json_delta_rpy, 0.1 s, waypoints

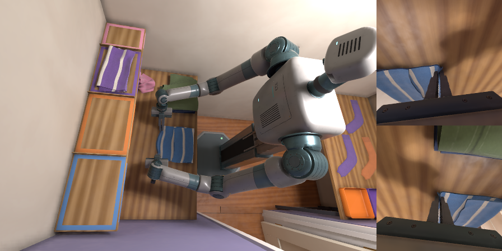R 562 -71 19, -4 47 -88, -100 0 5, 6. L 570 119 19, -4 -47 -88, 100 0 -5, 6. Base. Camera 577 339 1202, -16 -35 -92, -98 -1 17

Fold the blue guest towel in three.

{"right": {"position": {"x": -2.7, "y": -0.1, "z": 3.0}, "rotation": {"roll": 0.0, "pitch": 0.1, "yaw": -0.2}, "grip": 0.00}, "left": {"position": {"x": -3.0, "y": -0.2, "z": 2.9}, "rotation": {"roll": 0.1, "pitch": 0.2, "yaw": 0.4}}, "base": {"forward": -0.1, "left": 0.8, "turn_left": 0.0}}
